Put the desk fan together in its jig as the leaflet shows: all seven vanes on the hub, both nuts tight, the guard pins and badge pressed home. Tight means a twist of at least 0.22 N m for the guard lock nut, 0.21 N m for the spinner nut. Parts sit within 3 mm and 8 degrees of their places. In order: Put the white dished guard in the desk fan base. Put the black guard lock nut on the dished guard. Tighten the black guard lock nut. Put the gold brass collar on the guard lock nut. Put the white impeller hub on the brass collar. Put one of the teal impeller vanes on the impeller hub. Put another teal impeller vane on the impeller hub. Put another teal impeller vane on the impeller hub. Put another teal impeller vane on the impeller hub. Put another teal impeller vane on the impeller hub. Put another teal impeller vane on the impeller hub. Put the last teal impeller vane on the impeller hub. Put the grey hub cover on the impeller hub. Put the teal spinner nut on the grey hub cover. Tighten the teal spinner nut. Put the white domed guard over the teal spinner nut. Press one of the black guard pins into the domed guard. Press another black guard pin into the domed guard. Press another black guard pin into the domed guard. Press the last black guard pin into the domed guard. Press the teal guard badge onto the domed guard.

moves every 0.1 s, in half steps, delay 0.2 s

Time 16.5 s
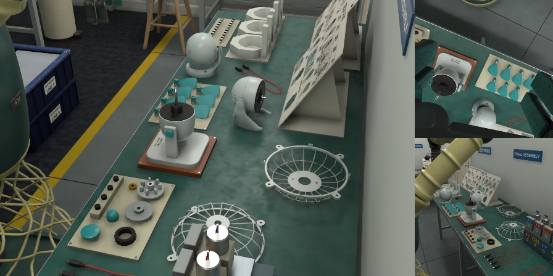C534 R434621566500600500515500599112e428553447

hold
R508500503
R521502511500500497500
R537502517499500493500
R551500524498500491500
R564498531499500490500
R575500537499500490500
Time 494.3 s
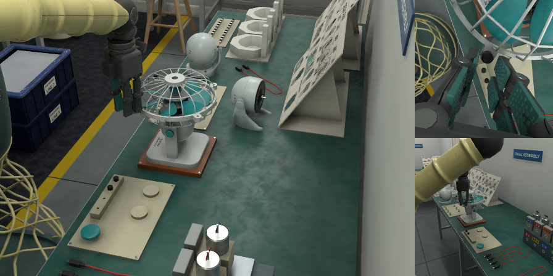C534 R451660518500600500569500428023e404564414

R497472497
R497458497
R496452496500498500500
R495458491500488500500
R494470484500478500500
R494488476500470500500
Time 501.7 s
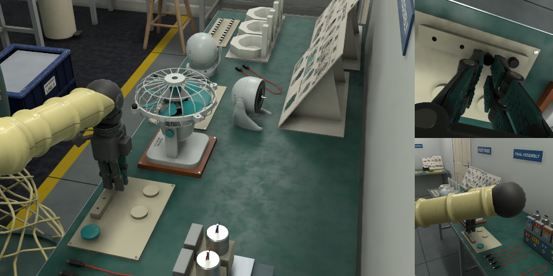C534 R443697491501600500526499597013e398607384

R500488503
R499488501
R499490501
R501494501
R501498501
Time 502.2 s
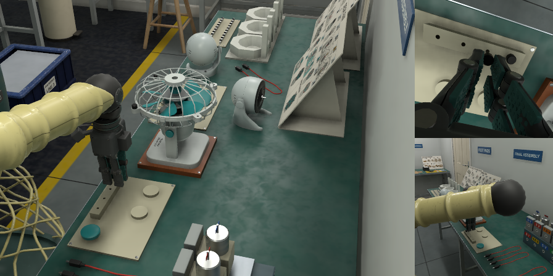C534 R443694491501600500526500597013e398605384

hold
hold
R501488501
R501474501e497494500
R499460501e493488498
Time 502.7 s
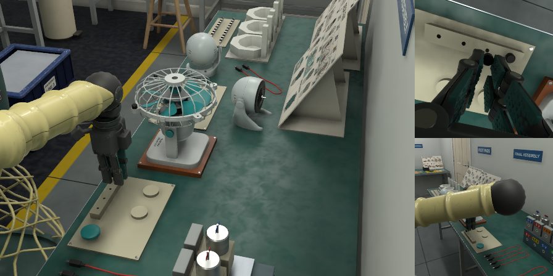C534 R443693491500600500526500597013e398605384

R500450500e490480498
R506438500499502501500e487472501
R510430499499504501500e487470504
R521422497500508500500
R531418496500512500500
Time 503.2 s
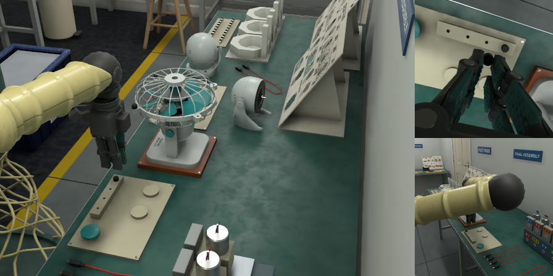C534 R444680491500600500527500596013e395600384

R536418497500514500500
R537420499499514501500
R542428505499516501500
R549436512500516500500
R563458521500518500500
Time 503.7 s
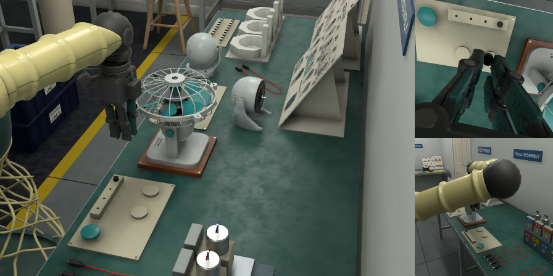C534 R454656491500600500540500592013e394589387

R575476529499520499500
R583488538499522499500e556488552
R584490542501522499500
R584490542501522499500
R580492538500520497500
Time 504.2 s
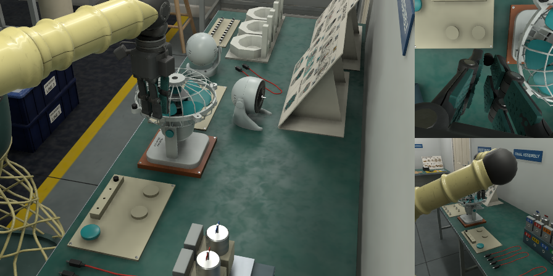C534 R475648499499600500557500582013e406584401

R575496535500518497500
R568500530500516497500
R554510524500512497500
R536520519500506497500
R519524509
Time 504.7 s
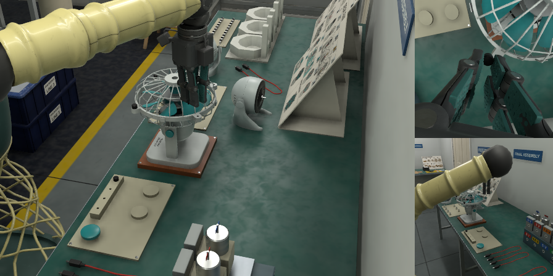C534 R493647507499600500569500573013e416582413

R508522506
R503512503500500500500
hold
hold
hold
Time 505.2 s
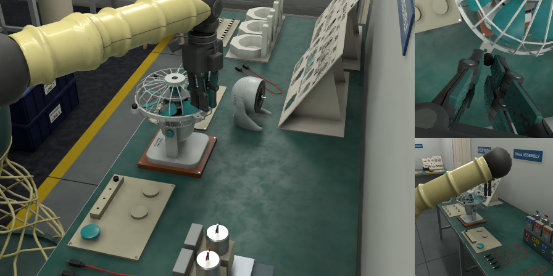C534 R497652509500600500570500572013e420584417

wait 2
R497504500
R496506498
R499508499
R497510500
R499512501
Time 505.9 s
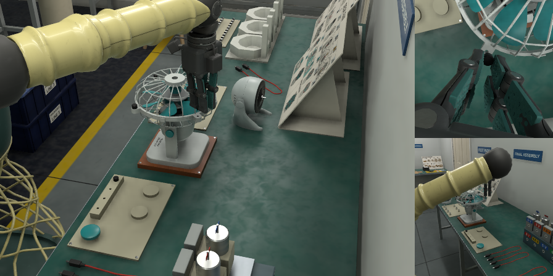C534 R496653509500600500570500572013e420585416

R499512501
R500508500
R500506500
hold
R500502500
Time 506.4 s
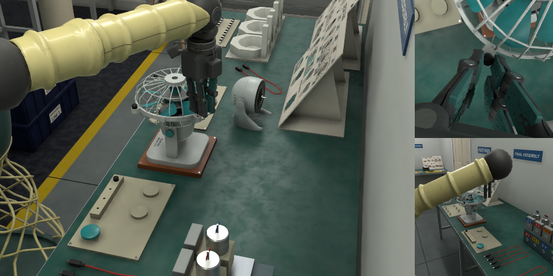C534 R496656509500600500570500572013e420586416

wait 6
R497500500
hold
R499502501
R499504501
R499504501
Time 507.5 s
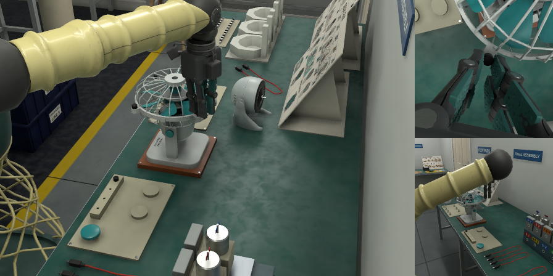C534 R496656509500600500570500572013e420586416

R499504501
R500504500
R501506501
R503508500
R500500500
R501500501
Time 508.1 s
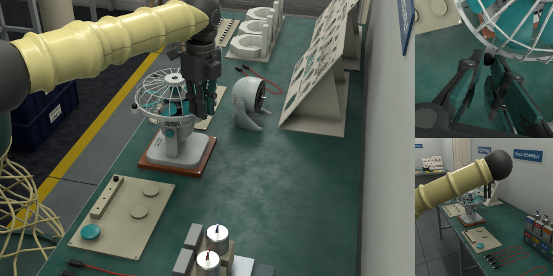C534 R496657509500600500570500572013e421586416

hold
hold
R500500500
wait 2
R501500501
hold
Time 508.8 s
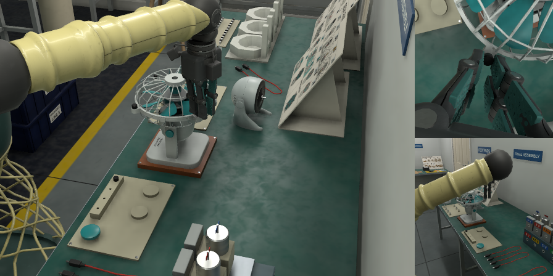C534 R496657509500600500570500572013e420586416

R501500499
hold
hold
hold
R500502500
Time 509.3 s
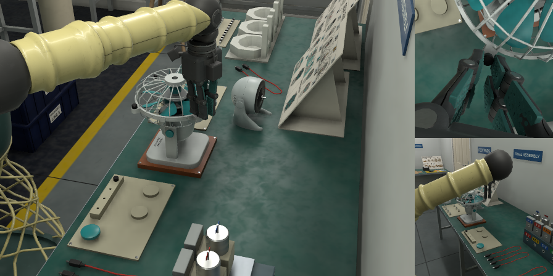C534 R496657508500600500570500572013e421586416

R500504500
R500504500
R501504501
R500506500
R500506500
R499506501
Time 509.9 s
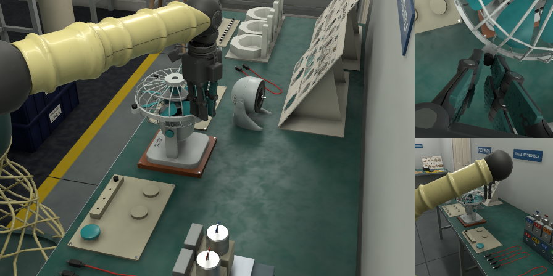C534 R497658508500600500570500572013e421587416

R499508501
R499508501
R499506501
R499508501
R500500500
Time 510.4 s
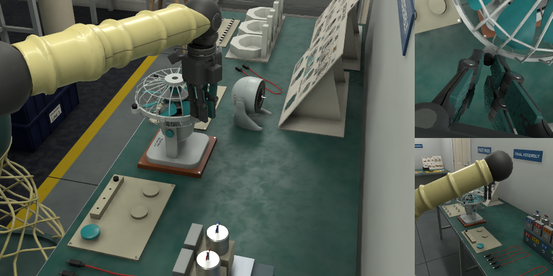C534 R496659508500600500570500571013e421587416

R499498501
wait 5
R499500501
hold
R499502501
R499504501
hold
R499506501
R499508501
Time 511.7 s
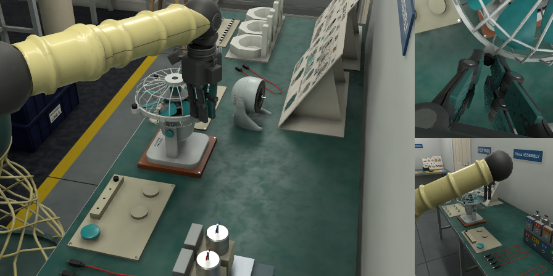C534 R496659508500600500570500571013e421587416

R499510501
hold
R499510499
R499512499
R500512500
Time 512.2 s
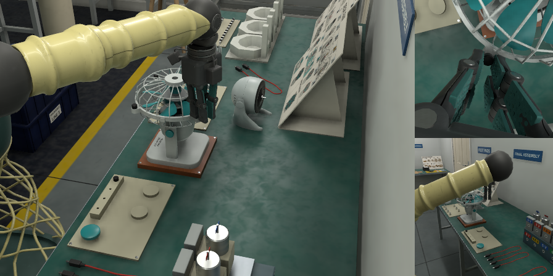C534 R496659508500600500570499571013e421587415

R500512500
hold
R500510500
R500512500
hold
R500514500
hold
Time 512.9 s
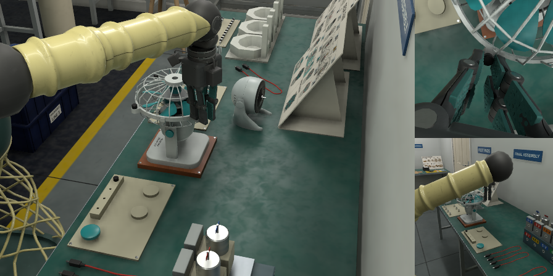C534 R496660508500600501570500572013e421588416

R500516500
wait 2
R501514499
R501510499
R501508499
R501504499
R501502499
R501498499
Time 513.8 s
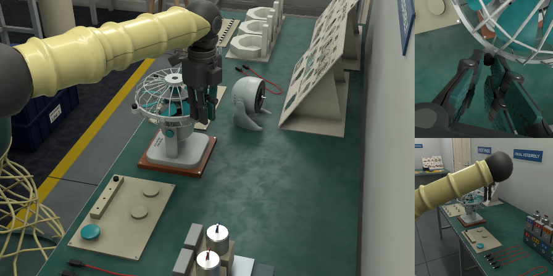C534 R496660509500600501570500572013e421588416

R501496499
R500494497
R499492499
R500492500
R500492500
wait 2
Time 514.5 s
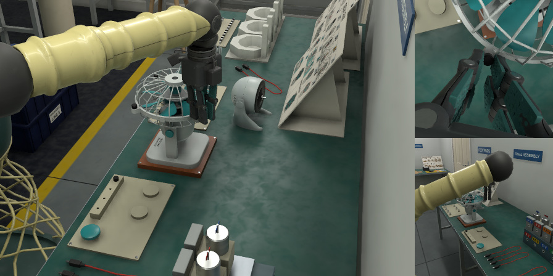C534 R496660508500600500570500572013e421587416

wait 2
R500496500500500500514
R501498501500500500511
hold
R499502501
R499502501
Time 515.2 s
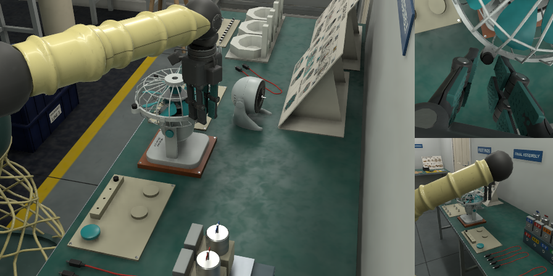C534 R497659509500600500570500572024e421587416

hold
hold
R500488500
R499472499
R497456497
R493450495
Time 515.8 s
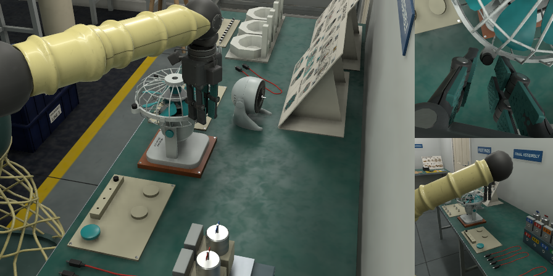C534 R496659509500600500570500572024e421587416

R472458487500494500500
R449472479500486500500
R426486472500480500500
R412498472499478501500
R406502472499478501500
